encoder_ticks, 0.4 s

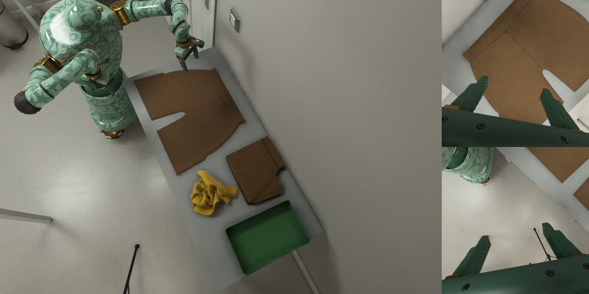R joints 146 37 -89 115 -103 130 -84, 423 -153 1042, 5 -10 -99, 89 46 0, 86. L joints 130 35 -79 76 143 -136 101, 634 234 1060, 24 2 -97, 14 -99 2, 86. Torso joints 150. Base. Camera 1226 -367 2224, -16 29 -94, 77 63 6
3714,2474,1037,3353,875,3530,1087,86,3526,2442,1148,2916,3670,504,3199,86,150,0,0,2048

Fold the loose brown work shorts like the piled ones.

3601,2381,1093,3401,877,3440,1332,76,3446,2514,1166,2940,3631,512,3207,76,150,0,0,2048
